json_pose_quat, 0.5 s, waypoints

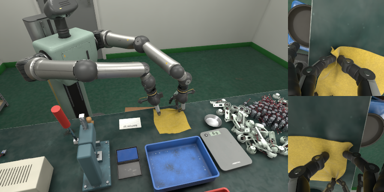R 621 128 20, 24 15 -96, -70 71 -6, 26, tips 0 -23 145, 23 102 129, 0 21 147, -23 100 132. L 723 217 19, 1 0 -100, 80 -60 1, 0, tips 0 11 145, 23 -78 145, 0 -7 148, -23 -77 145. Camera 941 -516 759, -42 63 -65, 83 55 0
{"right": {"position": [0.621, 0.128, 0.020], "rotation": [0.139, -0.380, 0.914, 0.024], "gripper": 0.026, "thumb": [0.000, -0.023, 0.145], "index": [0.023, 0.102, 0.129], "middle": [0.000, 0.021, 0.147], "ring": [-0.023, 0.100, 0.132]}, "left": {"position": [0.723, 0.217, 0.019], "rotation": [0.003, 0.894, 0.449, 0.002], "gripper": 0.000, "thumb": [0.000, 0.011, 0.145], "index": [0.023, -0.078, 0.145], "middle": [0.000, -0.007, 0.148], "ring": [-0.023, -0.077, 0.145]}}

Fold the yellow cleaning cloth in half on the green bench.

{"right": {"position": [0.622, 0.127, 0.016], "gripper": 0.018, "thumb": [0.000, -0.018, 0.145], "index": [0.023, 0.103, 0.129], "middle": [0.000, 0.017, 0.147], "ring": [-0.023, 0.103, 0.129]}, "left": {"position": [0.723, 0.216, 0.018], "thumb": [0.000, -0.004, 0.138], "middle": [0.000, 0.016, 0.136]}}
